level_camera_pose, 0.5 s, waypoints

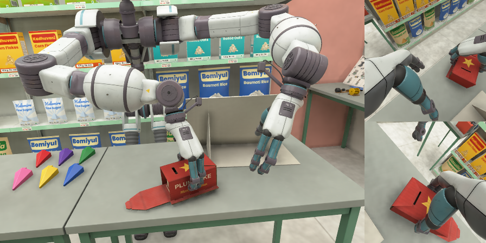R -2 396 615, -10 97 21, 38 23 -90, 89, tips 21 2 154, 30 111 155, 5 111 155. L 205 306 585, -25 88 40, 30 -32 90, 119, tips 21 14 152, 30 -130 153, 6 -131 155. Base. Camera 463, -2 34 94, 100 6 0
R500599404490597521538523410089t500500500i500500500m500500500 L551577396475588540530468590119t500500500i500500500m500500500 B500500500

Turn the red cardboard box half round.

R499599403498597523504523403075t501513501i500486500m500495500 L551577396476588540530468590119t500500501m500499500 B499500500
